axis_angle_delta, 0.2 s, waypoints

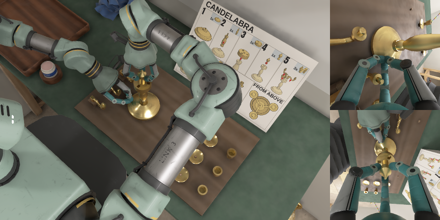R 462 64 216, 0 0 -100, 92 -40 0, 22, tips 0 -18 146, 18 9 147, -15 9 147. L 439 115 42, 23 -68 -69, 22 -66 72, 0, tips 0 5 146, 5 -4 146, -5 -4 146. Base. Camera 73 -321 1011, 38 28 -88, 64 -77 3

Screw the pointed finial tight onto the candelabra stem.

right position: 0.1 0.0 0.1; rotation: 0.00 0.00 -1.00 60.4; gripper: 0.7; thumb: 0.0 1.0 -0.4; index: -1.4 -0.6 -0.7; middle: 1.2 -0.8 -0.6
left position: 0.0 -0.1 0.0; rotation: 0.73 -0.29 -0.62 0.9; gripper: 4.4; thumb: 0.0 -2.8 -2.2; index: -3.4 2.0 -3.4; middle: 3.4 2.0 -3.4
base: 0.0 0.0 0.0
